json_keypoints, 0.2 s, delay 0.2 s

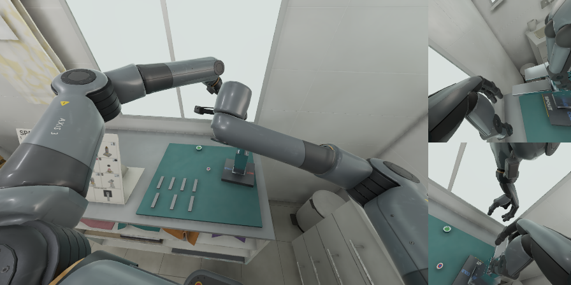R 552 69 274, 9 -1 -100, 100 -4 9, 19, tips 17 22 123, 26 71 125, 6 44 75, -13 41 67. L 704 105 258, 0 -1 -100, -51 86 -1, 56, tips 17 -10 124, 27 -83 125, 6 -83 125, -13 -40 67. Base. Head 15 43. Camera 131 23 607, 71 19 -68, 26 -97 0
{"right": {"points": [541.8, 70.1, 393.9, 532.6, 69.6, 272.6, 571.9, 68.1, 276.1], "thumb": [16.7, 21.6, 123.4], "index": [25.7, 71.3, 125.1], "middle": [5.6, 43.9, 75.0], "ring": [-13.1, 40.6, 67.0]}, "left": {"points": [703.6, 106.1, 378.2, 684.4, 137.9, 258.0, 723.6, 72.7, 258.5], "thumb": [16.9, -10.4, 123.8], "index": [26.8, -82.7, 124.8], "middle": [5.6, -83.2, 124.9], "ring": [-13.1, -40.3, 66.6]}, "base": [0.0, 0.0, 0.000], "head": [0.258, 0.744]}

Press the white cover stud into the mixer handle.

{"right": {"points": [546.0, 117.5, 294.5, 530.6, 117.4, 173.8, 570.4, 116.6, 175.3], "thumb": [16.8, 21.2, 124.0], "index": [25.6, 71.5, 125.3], "middle": [5.6, 43.9, 75.1], "ring": [-13.2, 40.6, 67.1]}, "left": {"points": [704.9, 106.9, 368.4, 691.0, 141.0, 248.0, 721.3, 71.0, 248.8], "thumb": [16.8, -10.8, 123.8], "index": [27.3, -82.8, 124.8], "middle": [5.6, -83.7, 124.9], "ring": [-13.1, -40.6, 66.6]}}
